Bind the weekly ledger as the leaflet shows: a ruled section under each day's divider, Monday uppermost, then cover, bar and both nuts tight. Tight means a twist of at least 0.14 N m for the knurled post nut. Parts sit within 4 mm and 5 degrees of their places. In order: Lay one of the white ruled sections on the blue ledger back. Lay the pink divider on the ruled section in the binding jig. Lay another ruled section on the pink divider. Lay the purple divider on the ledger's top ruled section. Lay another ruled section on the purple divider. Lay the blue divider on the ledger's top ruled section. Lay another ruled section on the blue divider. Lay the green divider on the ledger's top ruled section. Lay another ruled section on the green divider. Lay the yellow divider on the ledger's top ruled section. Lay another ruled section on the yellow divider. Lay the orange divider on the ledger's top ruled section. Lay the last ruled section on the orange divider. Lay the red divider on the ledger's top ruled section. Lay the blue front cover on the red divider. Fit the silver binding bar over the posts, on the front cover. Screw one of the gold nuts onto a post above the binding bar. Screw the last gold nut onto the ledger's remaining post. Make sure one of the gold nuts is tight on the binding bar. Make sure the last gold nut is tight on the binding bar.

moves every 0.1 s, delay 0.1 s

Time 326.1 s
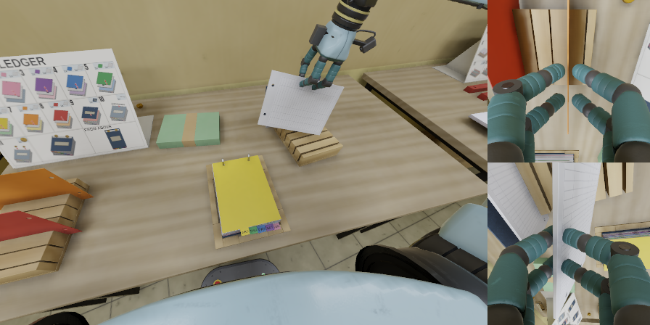C553 R546554355478598505500505400000t519488633i519501625m481499625r481484633e601512288 L369565295501600500479500598007t518511631i519489631m481488631r481511631e383519221

R488504471484513508500
R488505474484513508500
R488506476485513509500
R488508478485513509500
R488509479485513509500
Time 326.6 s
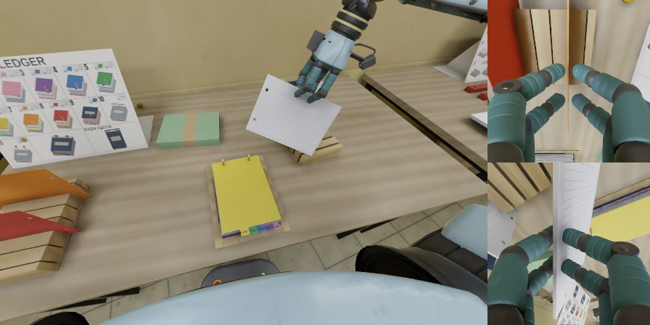C553 R541556344467594490483484403000t519488633i519501625m481498624r481484633e604513287 L369565295501600500479500598007t518511631i519489631m481488631r481511631e383519221

R488509480484513508500
R488509480484513508500
R488508479484513508500
R489508479485514509500
R488509479485513509500
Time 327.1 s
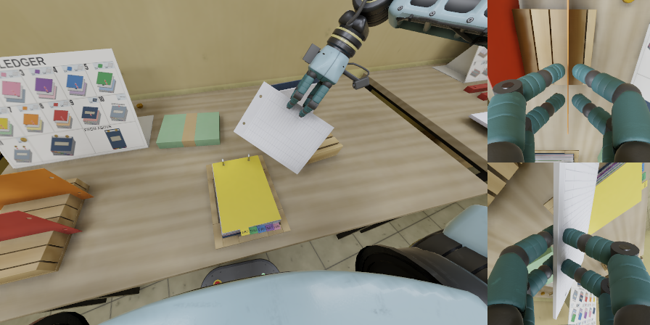C553 R536560336454586478469461413000t519488633i519501625m481498624r481484633e607517286 L369565295501600500479500598007t518511631i519489631m481488631r481511631e383519221

R488509479485513509500
R487510480485513508500e512516497
R487510480485513508500
R487509480485513509500
R487509480485513509500
